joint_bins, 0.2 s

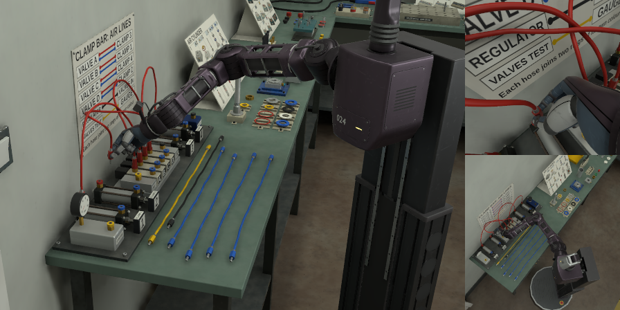R joints 51 72 -72 95 23 -59 169, 544 -465 149, 80 8 -59, -11 -95 -28, 2, tips 12 29 104, 13 50 105, 5 38 52, -8 35 47, -17 32 45. Torso joints 769. Base. Camera 1131 990 924, -50 -74 -45, -84 55 3

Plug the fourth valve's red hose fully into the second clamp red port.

133 114 122 109 121 117 100 0 128 128 128 128 128 128 128 128 128 128 128 128 128 128 128 128 128 128 128
